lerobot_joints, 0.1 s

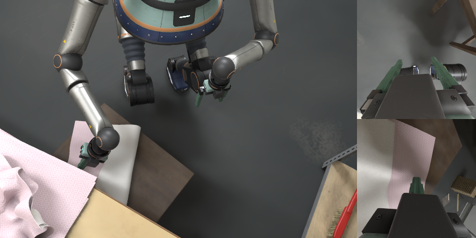R joints 28 34 -30 78 15 -98 34, 458 -424 479, -1 -46 -89, -33 -84 44, 0. L joints 33 17 -55 109 39 -112 64, 346 67 535, 0 0 -100, 0 -100 0, 80. Torso joints 81. Camera 817 -319 1629, -36 21 -91, 28 95 11
{"right_j1.pos": 28.0, "right_j2.pos": 33.6, "right_j3.pos": -29.6, "right_j4.pos": 77.7, "right_j5.pos": 14.6, "right_j6.pos": -98.4, "right_j7.pos": 33.5, "right_grip.pos": 0, "left_j1.pos": 32.7, "left_j2.pos": 17.2, "left_j3.pos": -54.5, "left_j4.pos": 109.1, "left_j5.pos": 38.9, "left_j6.pos": -111.7, "left_j7.pos": 63.5, "left_grip.pos": 100, "t1.pos": 80.7}

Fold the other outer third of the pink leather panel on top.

{"right_j1.pos": 27.3, "right_j2.pos": 34.1, "right_j3.pos": -29.0, "right_j4.pos": 78.5, "right_j5.pos": 15.1, "right_j6.pos": -98.2, "right_j7.pos": 33.5, "right_grip.pos": 50, "left_j1.pos": 32.7, "left_j2.pos": 17.2, "left_j3.pos": -54.5, "left_j4.pos": 109.1, "left_j5.pos": 38.9, "left_j6.pos": -111.6, "left_j7.pos": 63.5, "left_grip.pos": 100, "t1.pos": 80.8}
